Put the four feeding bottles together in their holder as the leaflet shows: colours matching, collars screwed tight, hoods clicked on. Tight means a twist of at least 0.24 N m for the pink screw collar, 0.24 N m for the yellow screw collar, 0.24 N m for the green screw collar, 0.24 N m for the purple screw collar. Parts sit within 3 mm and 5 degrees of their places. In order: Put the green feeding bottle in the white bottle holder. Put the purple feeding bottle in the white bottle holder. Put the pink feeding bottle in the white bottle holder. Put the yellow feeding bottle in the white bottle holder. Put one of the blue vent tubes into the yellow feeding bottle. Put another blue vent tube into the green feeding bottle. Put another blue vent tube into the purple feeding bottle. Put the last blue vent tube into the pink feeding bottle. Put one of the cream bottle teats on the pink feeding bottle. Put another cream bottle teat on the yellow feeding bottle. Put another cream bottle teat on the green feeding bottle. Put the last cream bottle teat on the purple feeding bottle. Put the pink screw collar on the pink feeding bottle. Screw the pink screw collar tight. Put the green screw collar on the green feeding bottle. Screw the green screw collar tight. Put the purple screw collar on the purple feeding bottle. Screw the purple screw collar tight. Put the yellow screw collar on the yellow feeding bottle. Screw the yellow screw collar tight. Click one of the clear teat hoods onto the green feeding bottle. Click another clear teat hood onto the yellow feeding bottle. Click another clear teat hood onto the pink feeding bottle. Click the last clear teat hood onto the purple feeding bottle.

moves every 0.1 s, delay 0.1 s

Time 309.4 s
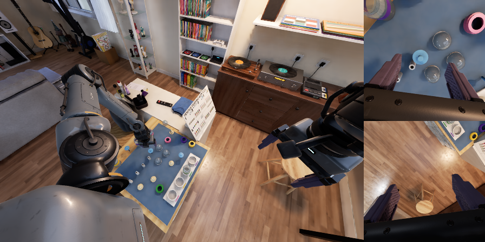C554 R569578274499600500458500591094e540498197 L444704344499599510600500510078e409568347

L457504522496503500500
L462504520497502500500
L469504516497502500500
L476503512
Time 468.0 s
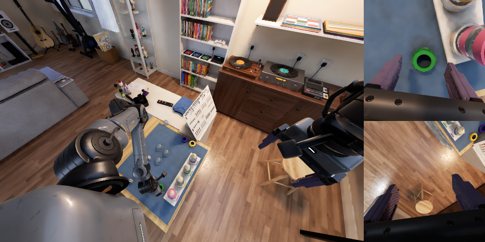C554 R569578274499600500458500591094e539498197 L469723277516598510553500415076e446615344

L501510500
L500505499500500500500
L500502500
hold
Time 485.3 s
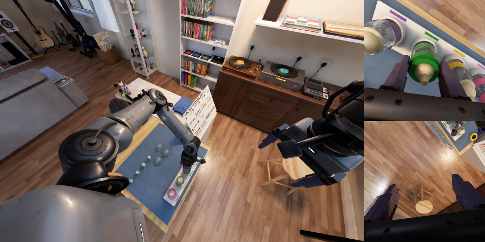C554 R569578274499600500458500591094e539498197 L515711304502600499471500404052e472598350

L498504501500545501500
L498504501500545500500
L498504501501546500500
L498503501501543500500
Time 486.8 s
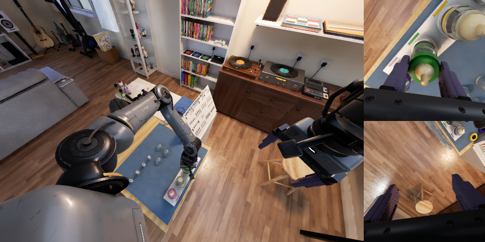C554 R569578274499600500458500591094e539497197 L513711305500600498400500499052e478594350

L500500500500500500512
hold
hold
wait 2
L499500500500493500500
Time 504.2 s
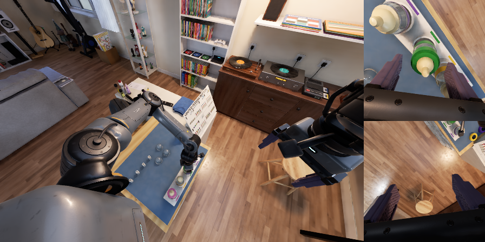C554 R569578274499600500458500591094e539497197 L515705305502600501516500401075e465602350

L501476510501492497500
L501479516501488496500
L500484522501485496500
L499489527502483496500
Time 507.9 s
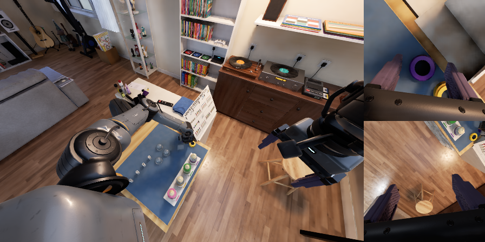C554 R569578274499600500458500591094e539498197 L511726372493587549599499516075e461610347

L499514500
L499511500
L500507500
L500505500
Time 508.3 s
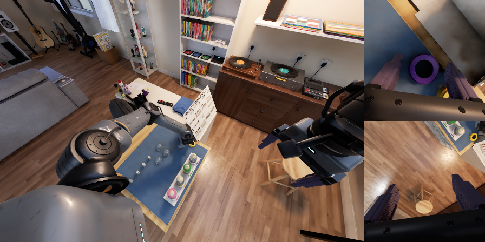C554 R569578274499600500458500591094e539498197 L510732372492587549599500516075e463614344

hold
hold
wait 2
L500500500500500500467
hold
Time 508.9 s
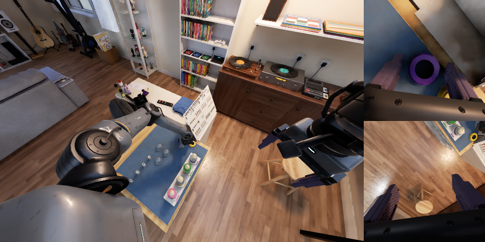C554 R569578274499600500458500591094e539498197 L510733372493587549599499516075e463614344

hold
hold
hold
hold
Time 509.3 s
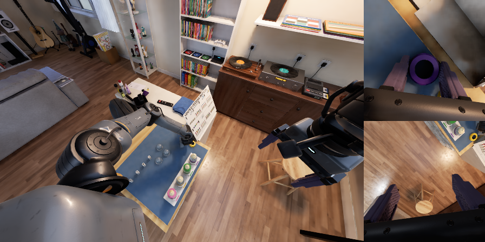C554 R569578274499600500458500591094e539498197 L510733372493587549599499516052e463614344

L500495500
L500487500
L500480500500499500500
L501476499499497501500e497488508
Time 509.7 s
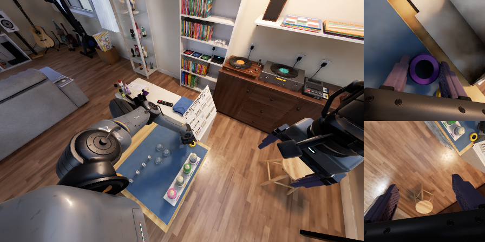C554 R569578274499600500458500591094e539498197 L510729372493587549599499516052e462613345

L502476495499493501500e501490506
L503476491499488500500
L503476487498485500500
L503477485498483500500
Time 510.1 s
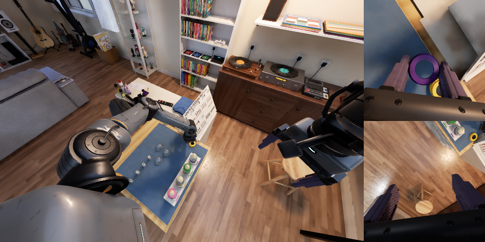C554 R569578274499600500458500591094e539498197 L511718369487588546596499529052e461609348

L504478483498482500500
L505480481498482500500
L505481482498482500500e517500497
L505483481498481499500e522491500
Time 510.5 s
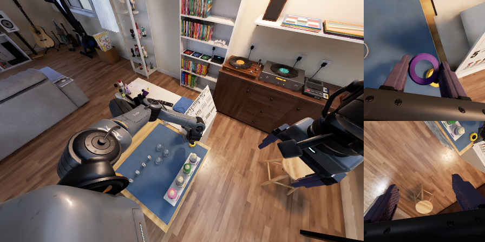C554 R569578274499600500458500591094e539498197 L513708362476589539585500553052e465609347

L506485480498481499500e528480503
L506486479498482499500e530474504
L505486479499482499500e526475503
L504486479499481500500e522479501
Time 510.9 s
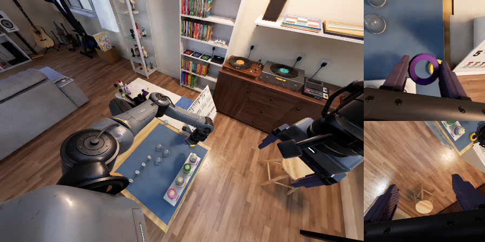C554 R569578274499600500458500591094e539498197 L515701352468591528564499577052e478599348

L506486478498481499500e520481500
L508485477498482499500e516482500
L508486476498482499500e514485499
L509488475499482498500e514487498
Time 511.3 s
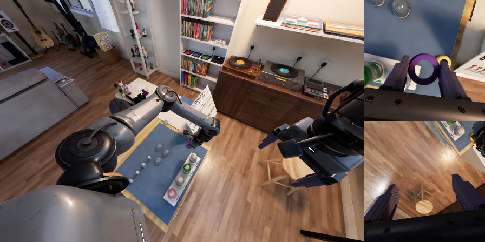C554 R569578274499600500458500591094e539498197 L518695343464592517543500590052e484593348

L510490475499482498500e514488497
L510491473499484498500e513489497
L509496475499486499500e511492496
L507503479499490499500e513496494
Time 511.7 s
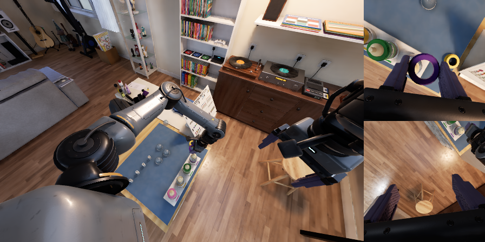C554 R569578274499600500458500591094e539498197 L522691332463593507518500598052e490587347

L505511486500494499500e511498494
L503518492e511501493
L501520497500499500500e509504493
L500517500e507506494
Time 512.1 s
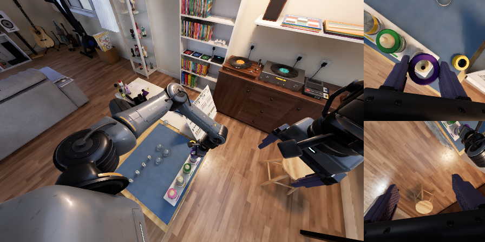C554 R569578274499600499458500591094e539497197 L524698326463593504510500600052e496587344

L500513501
L500510501
L500506500
hold
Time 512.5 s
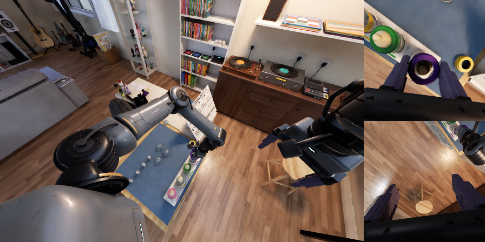C554 R569578274499600500458500591094e539498197 L524702326463593504510500600052e497589342

hold
hold
L500501500
L499503500
L499505500
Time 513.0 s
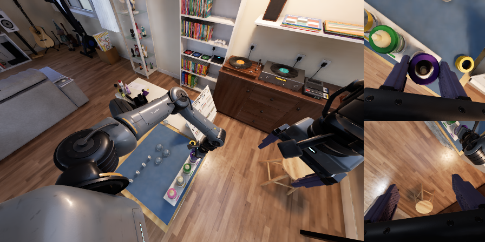C554 R569578274499600500458500591094e539498197 L523703326463593504510500600052e497590342

L499505500
L499505500
L499505500
L499505500
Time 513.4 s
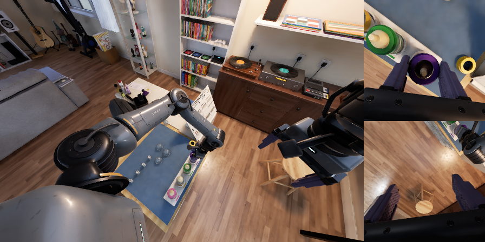C554 R569578274499600500458500591094e539498197 L523705326464593504510500599052e497591342

L500504501
L500503501
L501502499500500501500
L502501499500500502500
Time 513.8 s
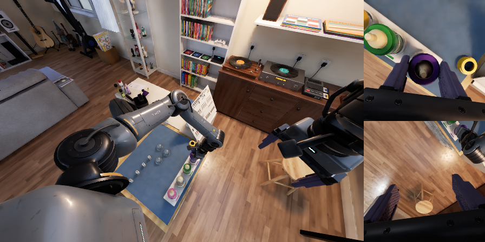C554 R569578274499600500458500591094e539498197 L523706326463593504510500600052e498592341

L502502500500500504500
L501501500501500505500
L501501500501500506500
L500502500501500507500
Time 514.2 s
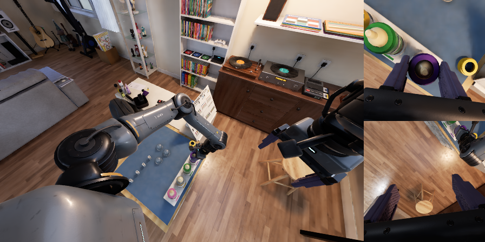C554 R569578274499600499458500591094e539498197 L524707326458590504510500600052e501594338

L500502500501500506500e515504485
L499502499501501505500
L500503500e509500491
L499505500e505499496
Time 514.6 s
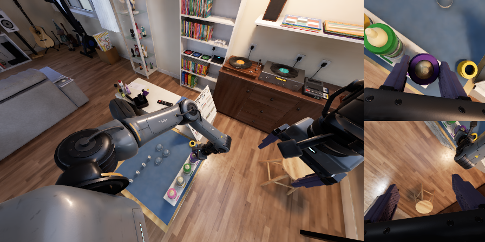C554 R569578274499600500458500591094e539498197 L524708326450587506511500599052e507596332

L500504500
L500505500
hold
L500500500
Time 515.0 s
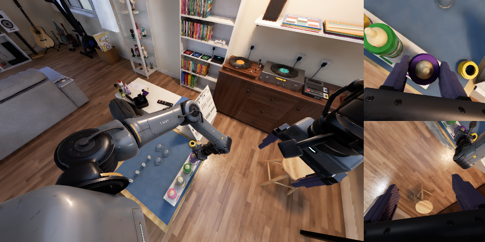C554 R569578274499600500458500591094e539497197 L524708326449586505511500599052e509595330

hold
hold
hold
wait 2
L500501500500503500500
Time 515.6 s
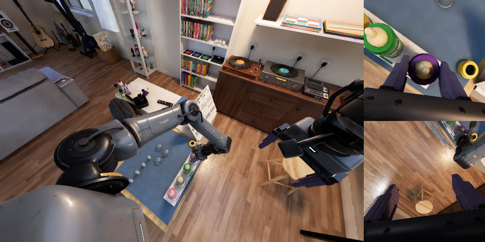C554 R569577274499600500458500591094e539497197 L524708326450586506511500599052e509595331

L500502501500507500500
L500502501500512500500
L500502501500516500500
L500502501500518499500
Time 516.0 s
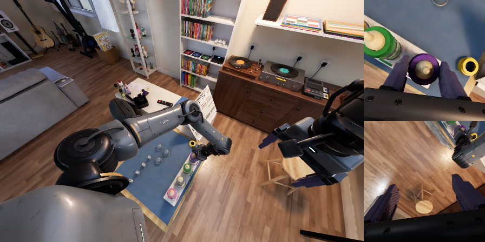C554 R569577274499600500458500591094e539497197 L524708326451586510521500598052e510594330

L500502501500519499500
L501502501500518500500
L501502501500516500500
L500502501500509500500
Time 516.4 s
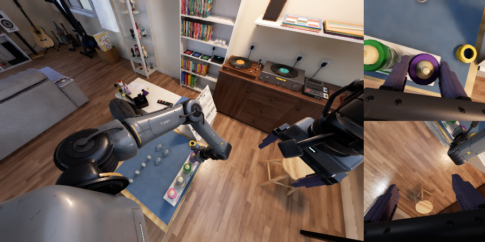C554 R569578274499600500458500591094e539497197 L525708327456586524549500587052e512592329

L500502500
hold
L500502500500501499500
hold
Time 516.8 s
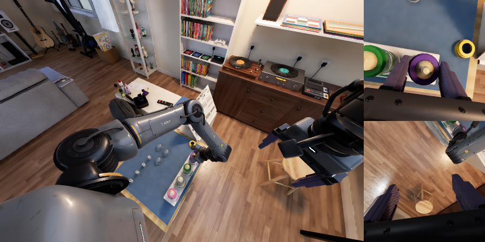C554 R569577274499600500458500591094e539497197 L525708327457586527553500585052e512592329

hold
L500500500500500500500
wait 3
L500500500500500500514
L500500500500500500511
hold
hold
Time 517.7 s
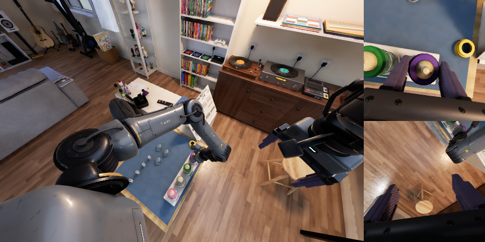C554 R569577274499600500458500591094e539497197 L525708327458587527553500585052e512592329

hold
hold
L500500500500499500500
L500500499498490496500
L501501499496479491500
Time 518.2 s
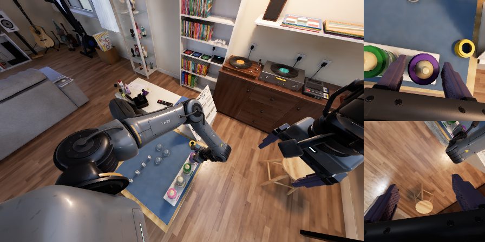C554 R569577274499600500458500591094e539497197 L525708327458587527553500585063e512592329

L501501500495474488500
L502501499495473487500
L502501499497473487500
L501501499499473487500
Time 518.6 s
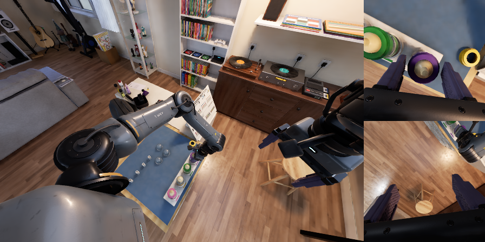C554 R569577274499600500458500591094e539497197 L525709327466594507519500598063e500591340

L501502499500472487500e466498520
L501501499501472487500
L502501499503473487500
L501502499504474487500
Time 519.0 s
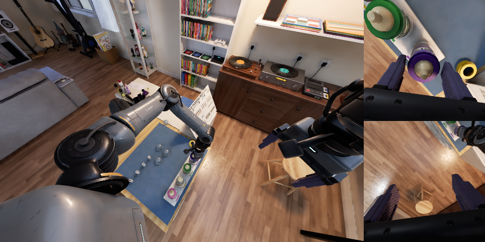C554 R562576274499600500459500591094e532496198 L519708327485599497478500597063e480589350

L501501499503483491500
L500500500501494497500
hold
hold
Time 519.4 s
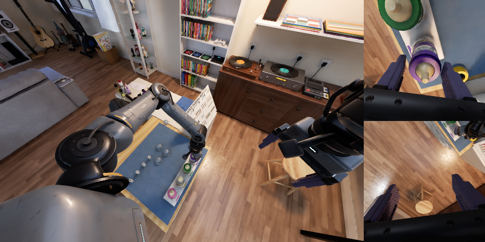C554 R562576274499600500459500591094e532496198 L520708326499600499453500588063e471591353

hold
hold
L500500500500500500479
hold
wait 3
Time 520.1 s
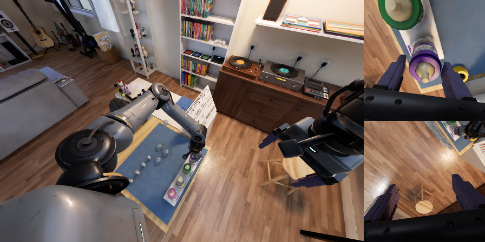C554 R569577274499600500458500591094e539497197 L525710325498600499452500588053e476592352

hold
L500501500
L500503500
L500504500
hold
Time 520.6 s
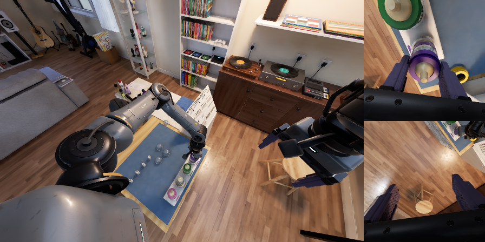C554 R569577274499600500458500591094e539497197 L525710326498600499452500588052e476592351

L500504500500505500500
L500504500500517500500
L499504500500529500500
L499504499501538500500
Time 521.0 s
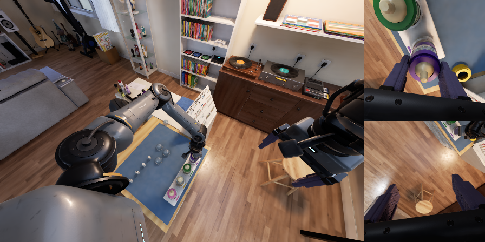C554 R569577274499600500458500591094e539498197 L525710326498600498469501595052e477591352

L500503499501543500500
L500503500500545500500
L500503500500546500500
L500504500500545500500
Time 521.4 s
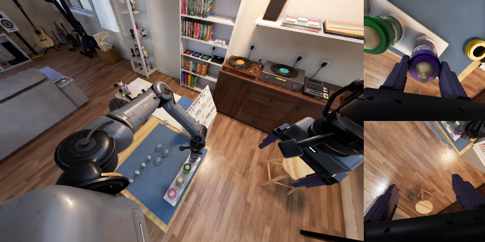C554 R569577274499600500458500591094e539497197 L526710326498600500532501595052e480589351

L500504500501545499500
L500503500501546499500
L500503500500546499500
L500503500500545499500
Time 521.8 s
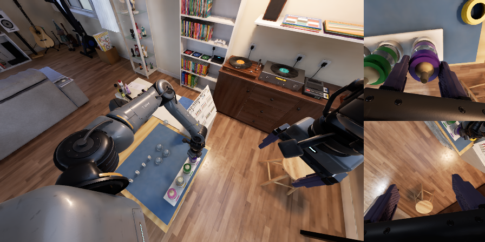C554 R569577274499600500458500591094e539497197 L526710326498600501580501559052e482587351

L500503500501545499500
L501503500501546499500
L501503500500546499500
L501504500500545499500
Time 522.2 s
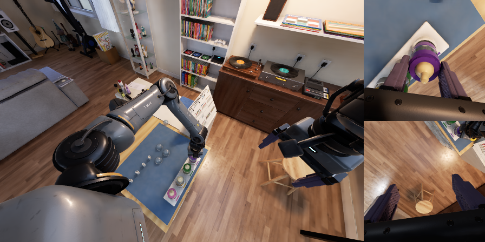C554 R569577274499600500458500591094e539497197 L527710326499600502600501495052e485584350

L501503500500545499500
L501503500500545499500
L501503500500545499500
L501503499500546499500
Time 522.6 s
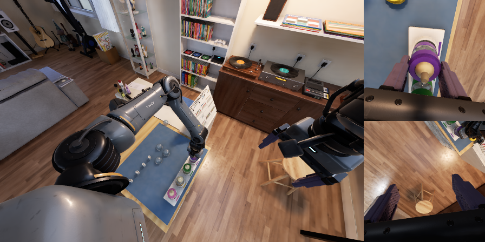C554 R569577274499600500458500591094e539497197 L527710325501600501568501427052e490580349

L501503499500546499500
L501503499499545499500
L501503499499545500500
L501503499500546500500
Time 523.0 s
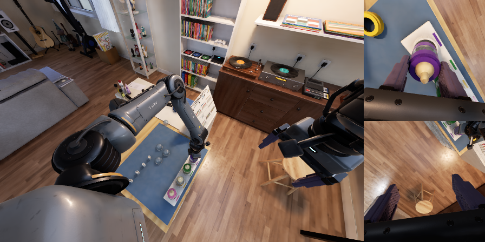C554 R569577274499600500458500591094e539497197 L527710324502600501514500401052e493577347

L500503499499546499500
L500503499499545499500
L500504499499545500500
L500503499500545500500
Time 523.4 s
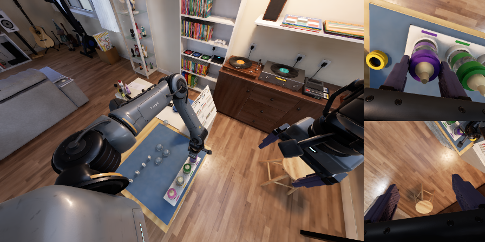C554 R569577274499600500458500591094e539497197 L526710324502600499441500419052e496576346

L500504498500545500500
L500503499499545500500
L500503499499540500500
L500504498500531500500
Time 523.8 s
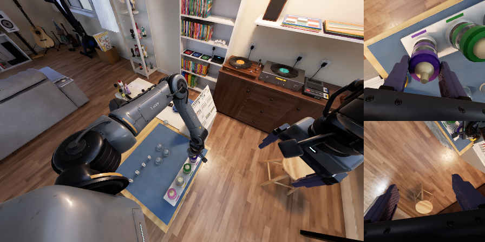C554 R569577274499600500458500591094e539497197 L525710324501600498406500467052e495576346

L500504498500519500500
hold
L499504499499502500500
hold
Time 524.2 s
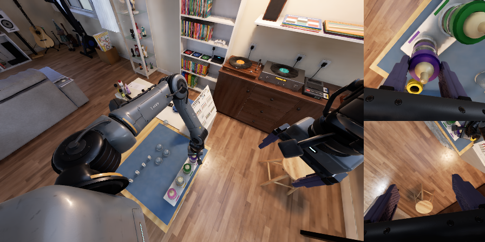C554 R569577274499600500458500591094e539497197 L525710325500600498400500496052e496576346

hold
L500500499500500500500
hold
hold
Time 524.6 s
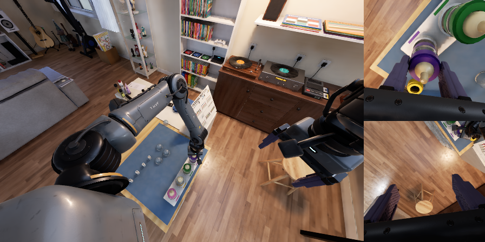C554 R569577274499600500458500591094e539497197 L525710324501600498400501497052e495576347

hold
hold
L500500500500500500514
L500500500500500500511
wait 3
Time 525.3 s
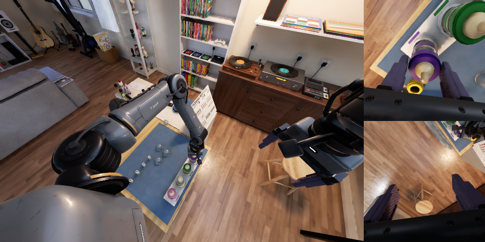C554 R562576274499600500459500591094e532496198 L519709326501600498400501498063e490574348

hold
L500501500500492500500e492506504
L500501499500477500500e480516509
L499501499500463501500e468527512
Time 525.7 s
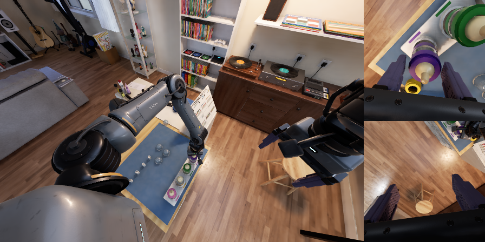C554 R562576274499600500459500591094e532496198 L519709325501600498401500488063e489575349

L500500500500454501500e466529510
L499500501500449500500
L500500501501448500500
L501500500500447500500
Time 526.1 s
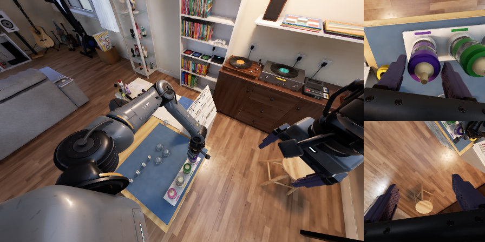C554 R569577274499600500458500591094e539497197 L525711324501600499434500425063e481588351

L501501499500447500500
L500501500500447500500
L500501500500448500500
L500500500500448500500
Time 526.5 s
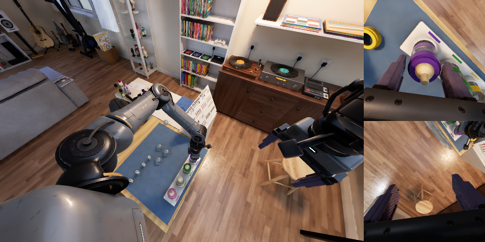C554 R569577274499600500458500591094e539497197 L527711324502600500519500402063e476594351

L500500500500447500500e494506500
L500500500501447500500
L500500500500447500500
L500500499500447500500
